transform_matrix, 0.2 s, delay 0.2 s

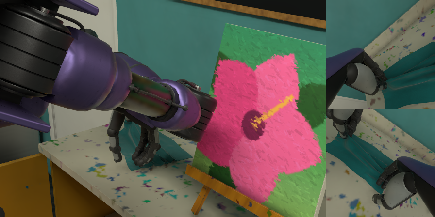R 589 232 41, -20 6 -98, 95 -24 -20, 37, tips 26 51 217, 37 116 220, 7 113 219, -22 114 213, -48 117 191. L 759 450 77, 0 0 -100, -100 9 0, 0, tips 26 -67 218, 37 -90 220, 7 -87 219, -22 -88 213, -48 -92 191. Camera -277 -1143 824, 56 75 -36, 80 -60 -2
right matrix: 0.241 0.950 -0.196 0.589 0.970 -0.235 0.055 0.232 0.006 -0.203 -0.979 0.041; gripper: 0.037; thumb: 0.026 0.051 0.217; index: 0.037 0.116 0.220; middle: 0.007 0.113 0.219; ring: -0.022 0.114 0.213; little: -0.048 0.117 0.191
left matrix: -0.089 -0.996 0.002 0.759 -0.996 0.089 -0.003 0.450 0.003 -0.002 -1.000 0.077; gripper: 0.000; thumb: 0.026 -0.067 0.218; index: 0.037 -0.090 0.220; middle: 0.007 -0.087 0.219; ring: -0.022 -0.088 0.213; little: -0.048 -0.092 0.191

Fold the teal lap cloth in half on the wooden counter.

right matrix: 0.227 0.967 -0.115 0.626 0.974 -0.225 0.035 0.215 0.008 -0.120 -0.993 0.081; gripper: 0.046; thumb: 0.026 0.046 0.217; index: 0.037 0.119 0.220; middle: 0.007 0.118 0.219; ring: -0.022 0.119 0.213; little: -0.048 0.122 0.191
left matrix: -0.089 -0.996 0.003 0.759 -0.996 0.089 -0.003 0.450 0.002 -0.003 -1.000 0.078; thumb: 0.028 -0.081 0.214; index: 0.036 -0.082 0.217; middle: 0.007 -0.085 0.218; ring: -0.022 -0.089 0.213
